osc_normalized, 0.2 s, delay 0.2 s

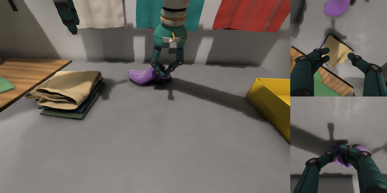R 577 -27 861, 18 1 -98, -7 100 0, 1, tips 0 -8 144, 12 9 145, -12 10 145. L 501 204 1011, 17 0 -98, -84 -52 -15, 45, tips 0 31 145, 12 -31 146, -12 -30 147. Base. Head 5 38. Camera 194 7 1046, 79 7 -62, 9 -100 0

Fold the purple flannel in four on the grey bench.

[-0.014, -0.006, 0.189, 0.004, -0.053, 0.000, 1.00, 0.000, 0.000, 0.000, 0.000, 0.000, 0.000, 0.000, 0.000, 0.000, 0.000, 0.000, 0.003, 0.000, 0.000, 0.000, 0.29, 0.000, 0.000, 0.000, 0.000, 0.000, 0.000, 0.000, 0.000, 0.000, 0.000, 0.000, 0.000, 0.000, 0.000]
